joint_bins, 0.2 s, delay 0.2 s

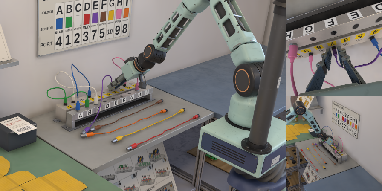R joints 22 46 19 108 10 -17 -24, 692 -54 87, 71 1 -71, 0 100 1, 22. Torso joints 352. Base. Camera -614 1305 855, 59 -70 -39, -74 -67 9

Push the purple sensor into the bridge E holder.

128 123 128 130 129 131 129 44 128 128 128 128
